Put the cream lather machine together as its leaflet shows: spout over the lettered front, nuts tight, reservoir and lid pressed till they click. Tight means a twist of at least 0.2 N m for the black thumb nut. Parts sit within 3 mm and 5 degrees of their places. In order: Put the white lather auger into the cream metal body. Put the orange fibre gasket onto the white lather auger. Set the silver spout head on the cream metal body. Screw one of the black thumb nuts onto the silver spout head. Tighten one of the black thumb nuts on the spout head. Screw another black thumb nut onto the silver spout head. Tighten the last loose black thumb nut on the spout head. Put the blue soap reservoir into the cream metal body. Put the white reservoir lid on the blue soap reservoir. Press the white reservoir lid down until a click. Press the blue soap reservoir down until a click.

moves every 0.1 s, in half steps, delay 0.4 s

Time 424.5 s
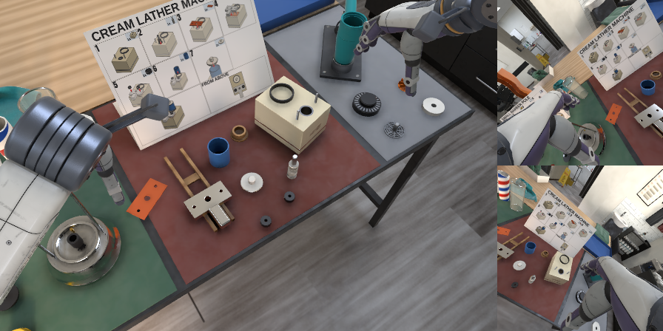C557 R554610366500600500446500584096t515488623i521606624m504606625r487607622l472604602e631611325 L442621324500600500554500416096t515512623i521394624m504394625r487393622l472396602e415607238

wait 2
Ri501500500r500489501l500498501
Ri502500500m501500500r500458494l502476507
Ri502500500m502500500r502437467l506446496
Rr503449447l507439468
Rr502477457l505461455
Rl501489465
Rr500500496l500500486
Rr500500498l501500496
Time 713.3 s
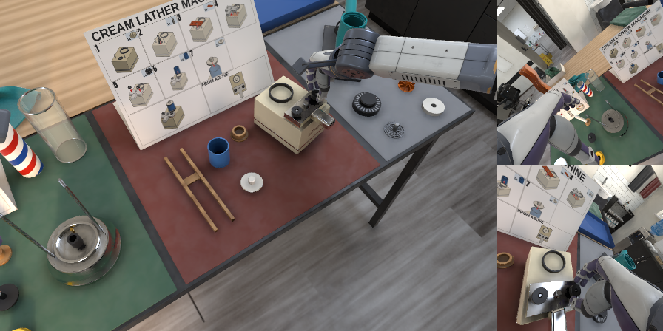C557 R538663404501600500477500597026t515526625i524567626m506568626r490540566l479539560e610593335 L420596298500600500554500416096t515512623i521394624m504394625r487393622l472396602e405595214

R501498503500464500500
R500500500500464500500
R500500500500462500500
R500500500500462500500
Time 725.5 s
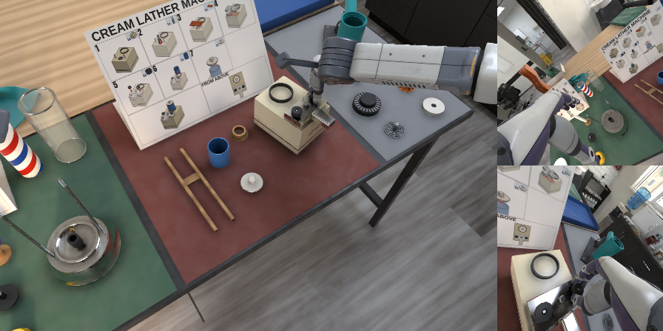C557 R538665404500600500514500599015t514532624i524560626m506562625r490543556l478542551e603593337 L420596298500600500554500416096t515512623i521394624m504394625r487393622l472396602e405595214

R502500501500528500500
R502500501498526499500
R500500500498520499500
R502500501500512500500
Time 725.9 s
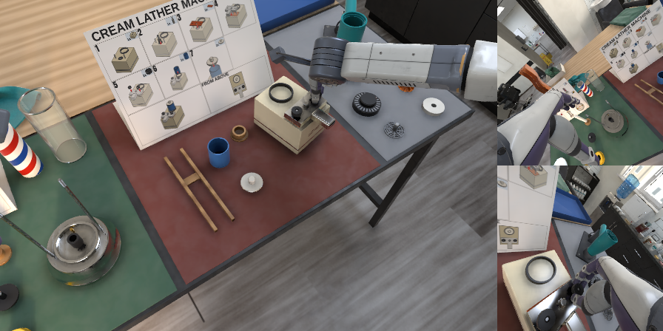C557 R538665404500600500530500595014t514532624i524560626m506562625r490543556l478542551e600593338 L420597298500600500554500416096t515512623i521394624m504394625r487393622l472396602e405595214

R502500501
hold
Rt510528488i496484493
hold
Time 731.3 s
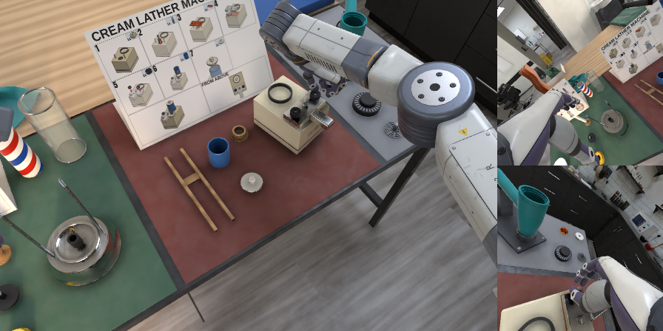C557 R540664405500600501600500508013t524539621i524567625m506568625r490540565l479539559e563603338 L421596298500600500554500416096t515512623i521394624m504394625r487393622l472396602e405595214

R490506489498460499500
R493510488498460499500t483483499
R494512488498458499500t483486499
R496512489496458498500t482488499
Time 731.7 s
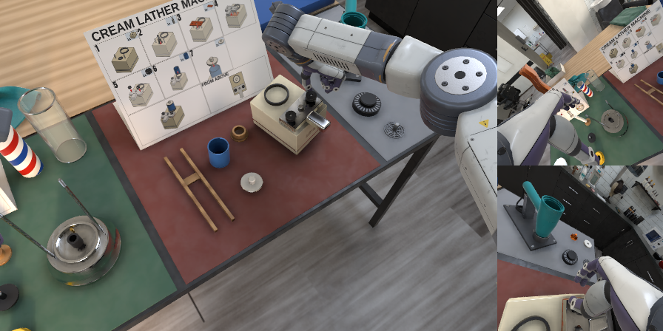C557 R539662406500600501595500530028t517524624i524567625m506568625r490540566l479539560e570598339 L420597298500600500554500416096t515512623i521394624m504394625r487393622l472396602e406595214

R497512488497460496500t482489499e537488498
R497506488499460497500t483492499
R498496495502460501500t506509501
R501500498500460500500t513513501
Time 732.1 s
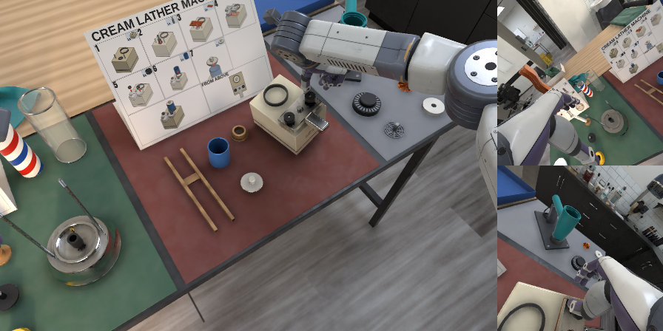C557 R538662406499600501584501555033t517520625i524567625m506568625r490540566l479539560e579595340 L420597298500600500554500416096t515512623i521394624m504394625r487393622l472396602e405595214

R501502503500462500500t513513500
R499500502500464500500
R500498500500464500500t503504499e534492494
R500500500499464502500t502504500
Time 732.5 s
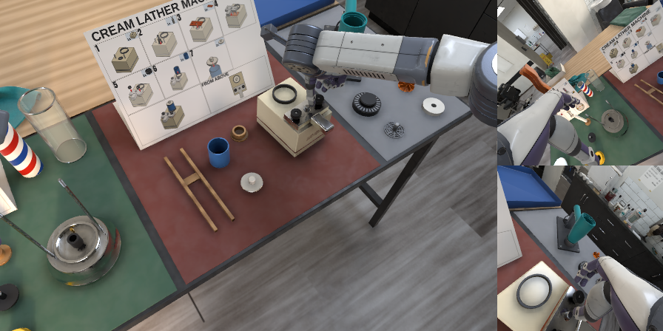C557 R538663404500600500565500576037t505516625i524567625m506568625r490540566l479539560e587593339 L420596297500600500554500416096t515512623i521394624m504394625r487393622l472396602e405595214

R502502501499464502500t501504500
R504500502502464501500
R504502500502464501500
R504502500500464500500
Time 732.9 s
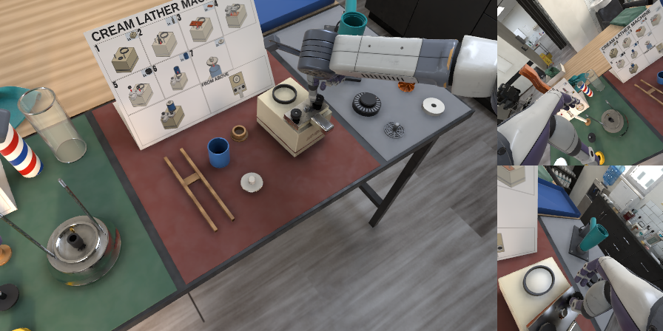C557 R538663404501600500541500591028t515524624i524567625m506568625r490540566l479539560e595592338 L420597298500600500554500416096t515512623i521394624m504394625r487393622l472396602e405595214

R504504500500466500500t497503499e528498491
R504504500500466500500
R506504501500464500500t494503499
R507506503500464500500t492502499
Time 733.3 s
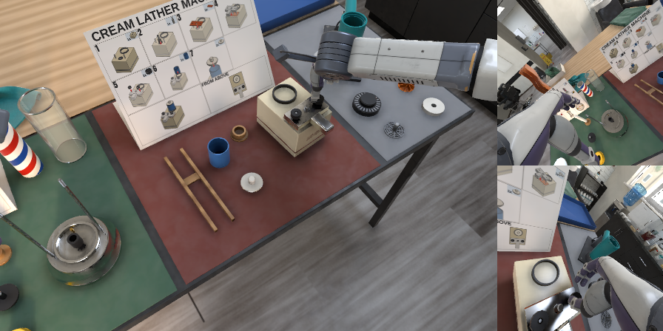C557 R538663404500600500515500599027t518526625i524567625m506568625r490540566l479539560e602592337 L420596298500600500554500416096t515512623i521394624m504394625r487393622l472396602e405595214

R510508502500464500500t491502499
R512512503501464498500t489502499
R513514506499464497500t487501499
R514518507499468497500t486500500
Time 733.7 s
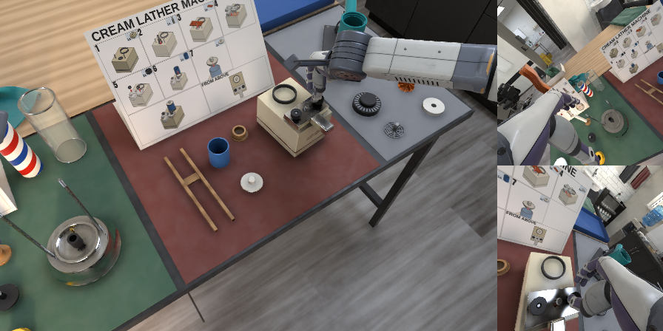C557 R537663403500600500488500599026t521527624i524567625m506568625r490540566l479539560e608592335 L420597298500600500554500416096t515512623i521394624m504394625r487393622l472396602e405595214

R516520508500476500500t484500500e510504498
R516520508500486500500t483499500
Rt481498499
Rt480497499
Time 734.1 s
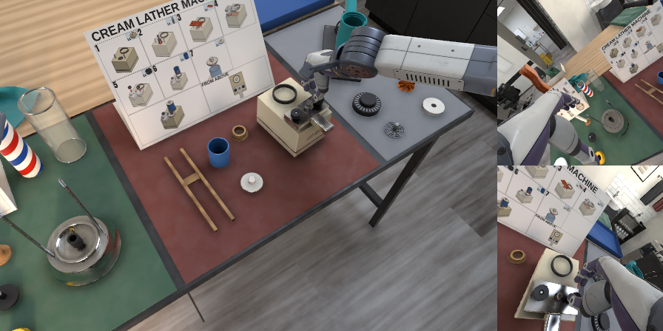C557 R536663403500600500462500592024t522528624i524567625m506568625r490540566l479539560e612594334 L419596297500600500554500416096t515512623i521394624m504394625r487393622l472396602e406595214

Rt480497499
Rt481496499
Rt483495499
hold
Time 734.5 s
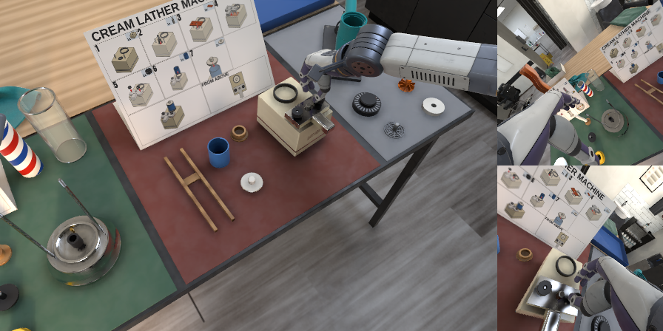C557 R536663403498600500453499588023t520530624i524567625m506568625r490540566l479539560e613594334 L419596297500600500554500416096t515512623i521394624m504394625r487393622l472396602e405595214

Rt487493499
Rt490492500
Rt492492500
Rt494498500
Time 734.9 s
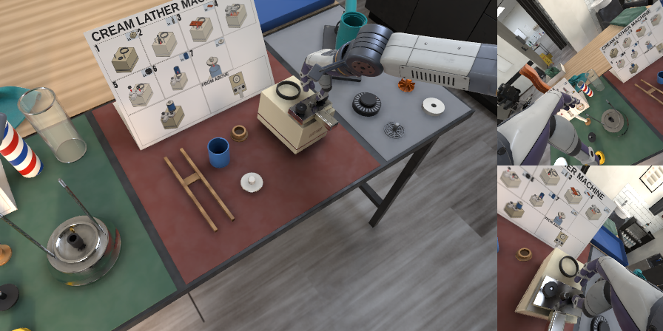C557 R536663403499600500453499588022t511530623i524567625m506568625r490540566l479539560e613594334 L420596297500600500554500416096t515512623i521394624m504394625r487393622l472396602e405595214

Rt494499500
Rt494500500
Rt494501499
Rt493502499
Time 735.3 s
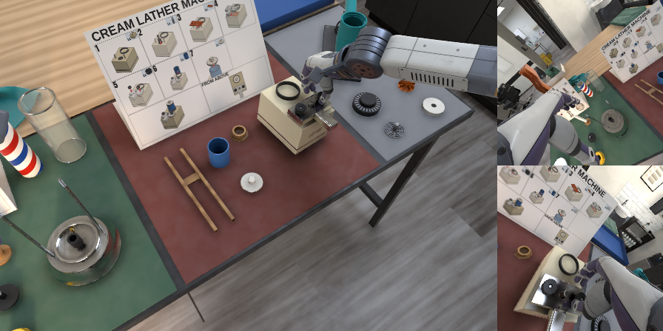C557 R537665403499600500454499589030t510523624i524567625m506568625r490540566l479539560e613595334 L420597298500600500554500416096t515512623i521394624m504394625r487393622l472396602e405595214

hold
Rt492503499
hold
Rt492507498
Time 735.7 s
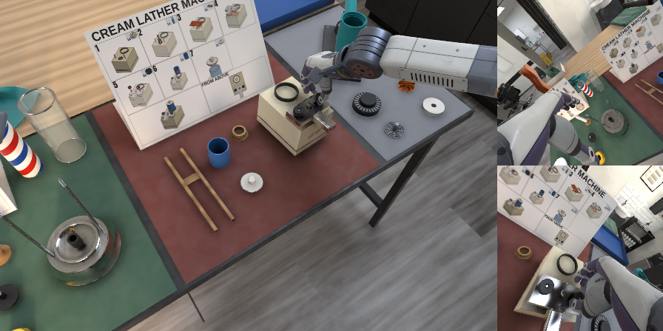C557 R537665403499600500454499589030t514523625i524567625m506568625r490540566l479539560e613595334 L420596297500600500554500416096t515512623i521394624m504394625r487393622l472396602e405595214

Rt497505498i500503500m500503500
R501502503t499506498
R501500498t500507498m500502500
R502500496t501508498
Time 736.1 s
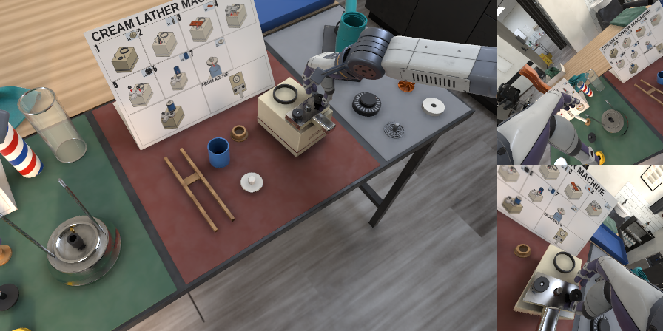C557 R538665403500600500454500589033t510520625i524567625m506568625r490540566l479539560e614595334 L420596298500600500554500416096t515512623i521394624m504394625r487393622l472396602e405595214

R504498495t502507499
R503498495t503507499
R501498494t504505500
R501500494t504504500
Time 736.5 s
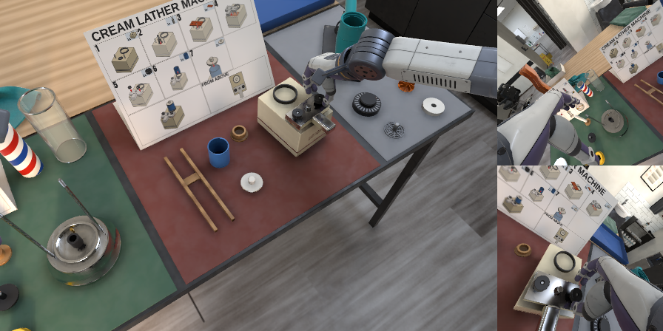C557 R539665403500600500454500589034t509521624i524570625m506570625r490540566l479539560e614595334 L420596298500600500554500416096t515512623i521394624m504394625r487393622l472396602e405595214

R501500494498500499500t504503500
R500500496t503501500
R502500496t503500500
Rt501497501
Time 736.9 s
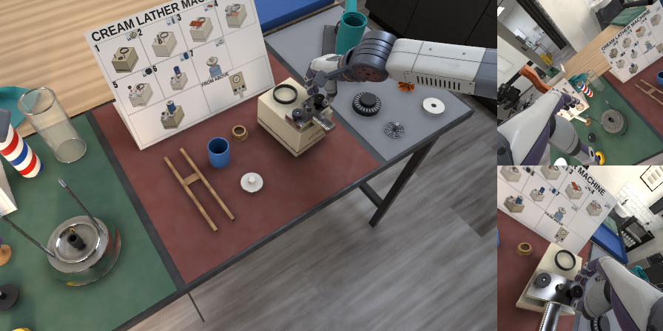C557 R539665402500600500454499589030t512526624i524570625m506570625r490540566l479539560e616595333 L420596298500600500554500416096t515512623i521394624m504394625r487393622l472396602e405595214

Rt500496501
hold
hold
R502502501500510500500
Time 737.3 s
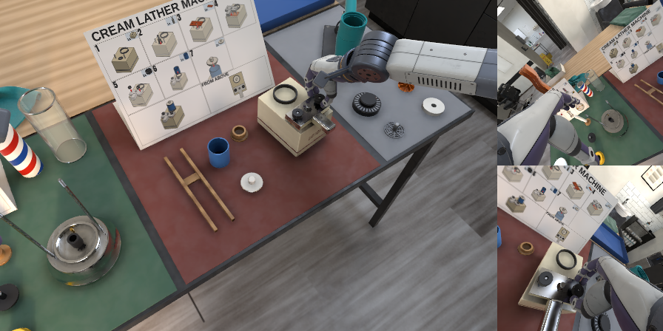C557 R539665401500600500454500589028t516527624i524570625m506570625r490540566l479539560e616595333 L420596298500600500554500416096t515512623i521394624m504394625r487393622l472396602e405595214

R502504501500518500500
R500502500501514498500
hold
R500500500500500500500
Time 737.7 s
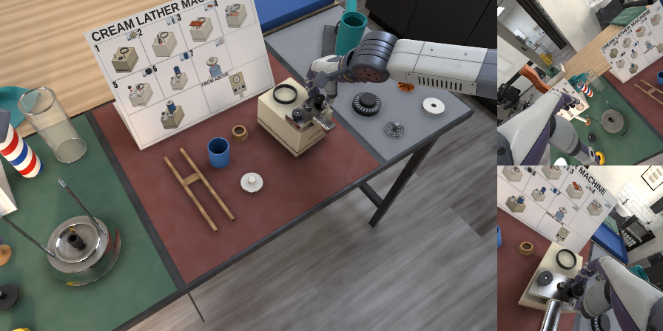C557 R540665401500600500454500589032t516524625i524570625m506570625r490540566l479539560e616595333 L420596298500600500554500416096t515512623i521394624m504394625r487393622l472396602e405595214

hold
hold
Rt499506500i500495500m500495500
hold
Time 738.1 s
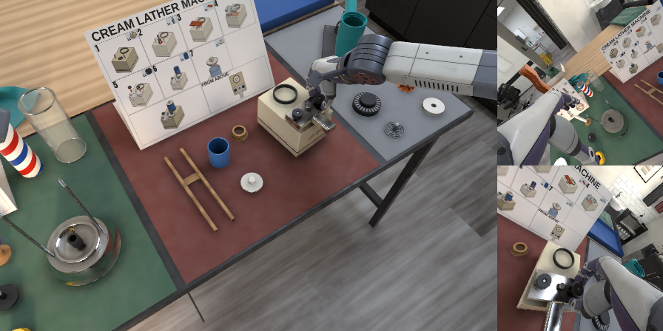C557 R540665401500600500462500592032t516523625i524570625m506570625r490540566l479539560e616595333 L420596298500600500554500416096t515512623i521394624m504394625r487393622l472396602e405595214

Rt500506500i500495500m500495500
Rt500505500i500495500m500495500
Rt500505500i500495500m500495500
Rt500500499i500499500m500495500
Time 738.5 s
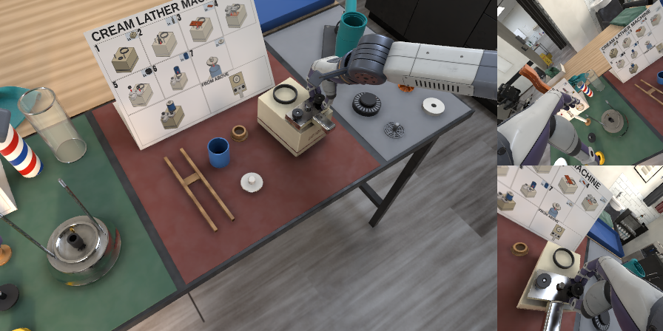C557 R540666401500600500462500592027t515526625i524568625m506568625r490540566l479539560e616595333 L420596298500600500554500416096t515512623i521394624m504394625r487393622l472396602e405595214

Rt501507498i499497499m500498499
Rt502518494i498491497m500493496r500500498l500500498
Rt503528490i498487496m499489495r500500497
Rt502522492i499489496m499491496l501500497
Rt502521493r500500497
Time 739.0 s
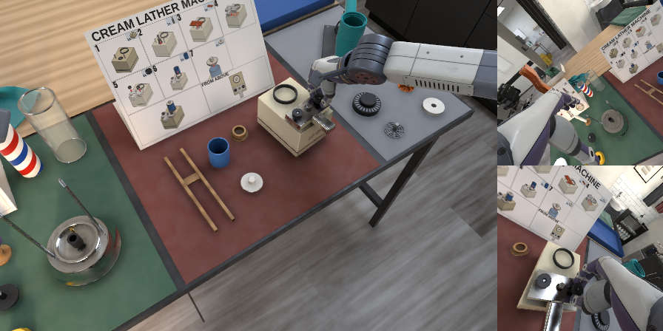C557 R540665401500600500462500592019t515530625i524564626m506563626r490540566l479539560e616595333 L420596298500600500554500416096t515512623i521394624m504394625r487393622l472396602e405595214

Rr500500497l501501498
Rt503521493l500500498
R498498499t503522492r500500497l500500498
hold
Rt503523492i497488496m500491496r500501497l500501498
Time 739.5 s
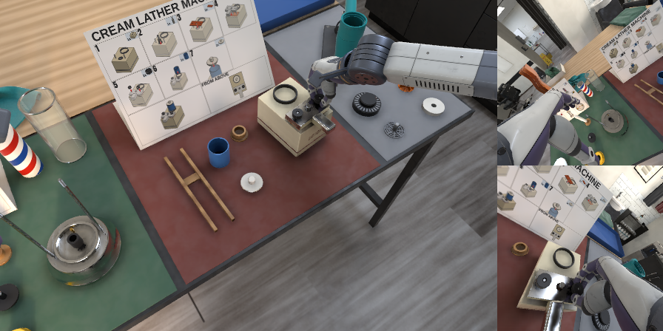C557 R540666401500600500462500592016t514532624i524563625m506562625r490540563l479539557e616595333 L420596298500600500554500416096t515512623i521394624m504394625r487393622l472396602e405595214

Rm500490496l500501498
Rt504524491i498487496r500501498l500501498
R498498499500502500500l500501498
R497498501500516500500t504525490r499501499
R497498501500530500500m500489495
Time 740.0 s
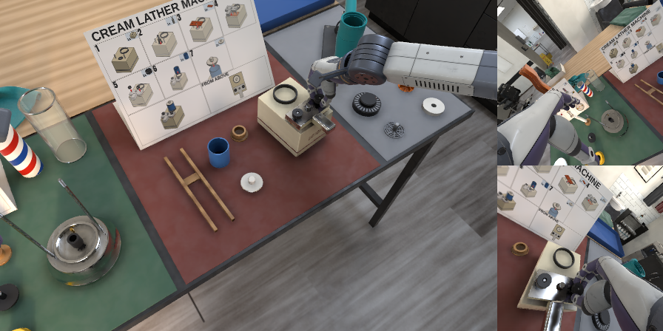C557 R540666401500600500462500592016t514532624i524563625m506562625r490540559l479540554e616595333 L420596298500600500554500416096t515512623i521394624m504394625r487393622l472396602e405595214

R497498501502528501500t505528488i497486495m499488494r500501499
R497498501502520501500t506529488i497486495m499487494r500501499
R500498500500512500500t508529488
hold
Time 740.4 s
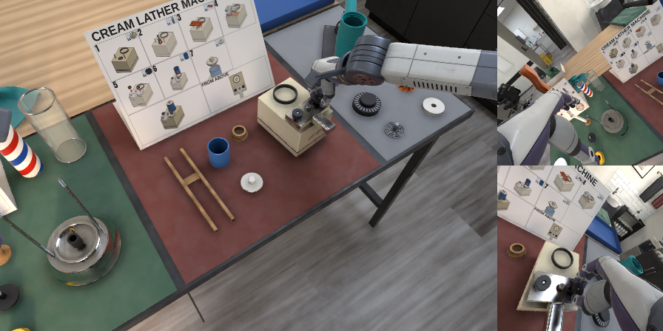C557 R540666401500600500469501595015t513532624i524563625m506562625r490542557l478542551e615594333 L420596298500600500554500416096t515512623i521394624m504394625r487393622l472396602e405595214

hold
hold
Rt510529488
R500498500500504500500
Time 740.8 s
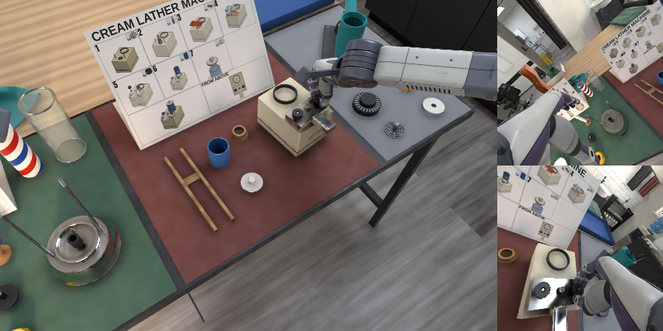C557 R540666401500600500481500598015t511532624i524562625m506562625r490542556l478542551e613594334 L420596298500600500554500416096t515512623i521394624m504394625r487393622l472396602e405595214

R500498500500512500500
R500498500500518500500
R500498500500522500500t511529488e482490505
R499498502500524500500
R499496502500522500500t513529488m499486493
R499496502500516500500
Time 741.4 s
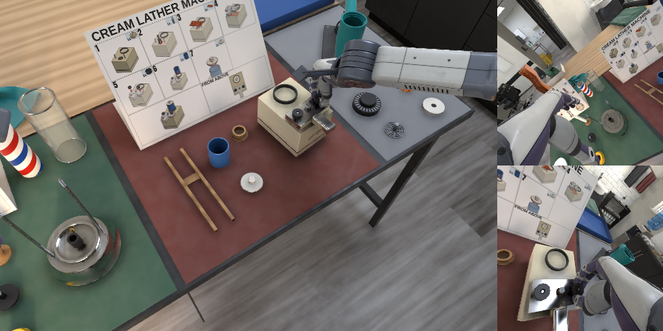C557 R540666401500600500487500599015t511532624i524562625m506562625r490543556l478542551e612594334 L420596298500600500554500416096t515512623i521394624m504394625r487393622l472396602e405595214

Rt516529487
hold
hold
R499496502
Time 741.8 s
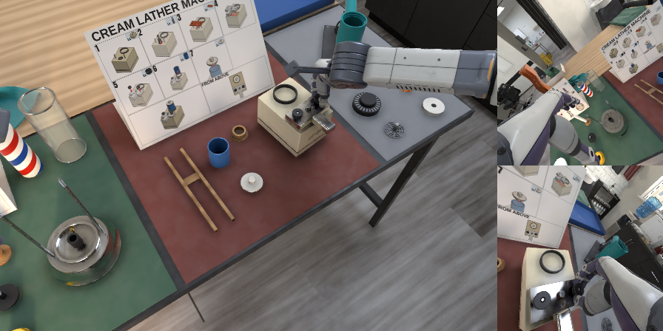C557 R539666401500600500502500600014t509532624i524561625m506563625r490543556l478542551e609593335 L420596298500600500554500416096t515512623i521394624m504394625r487393622l472396602e405595214

Rt516529488i496486495m501488495
hold
Rt516532485i496484493m500488494
Rt516533485i497483493
R496498500500506500500
